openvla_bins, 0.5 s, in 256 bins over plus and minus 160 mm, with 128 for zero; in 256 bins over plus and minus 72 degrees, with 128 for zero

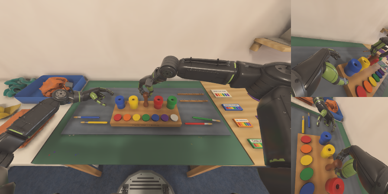R 3 -17 550, 0 70 71, -76 -46 46, 27, tips 14 26 124, 24 67 126, 6 67 125, -10 43 56, -22 41 51. L -229 11 597, 85 46 23, -18 69 -70, 79, tips 15 1 125, 24 -93 126, 6 -93 126, -10 -40 66, -21 -39 60. Base. Head 0 45. Camera 531, 0 -71 -71

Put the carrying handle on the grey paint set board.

128 126 127 128 70 70 31 128 128 128 128 128 128 128 128 128 128 128 128 128 128 128 128 128 128 128 128 128 210 128 128 128 128 128 128 128 128 128 128 128 128 128 128 128 128 128 128 128 128
